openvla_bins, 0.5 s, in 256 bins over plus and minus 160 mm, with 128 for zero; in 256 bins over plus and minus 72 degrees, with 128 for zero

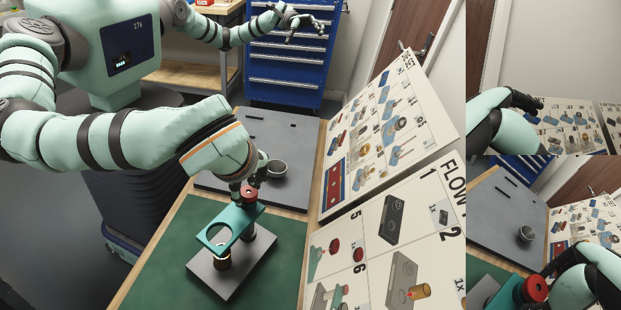R 27 64 461, 1 77 63, 65 -49 58, 23, tips 12 14 105, 12 64 106, 6 36 62. L 211 -358 813, -19 87 -45, -82 10 56, 81, tips 13 10 103, 18 -89 104, 3 -89 105. Camera 492, -1 -77 -63

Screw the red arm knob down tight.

128 127 128 128 102 106 73 128 128 128 128 128 128 128 128 128 128 128 128 128 128 128 255 128 128 128 128 128 128 128 128 128
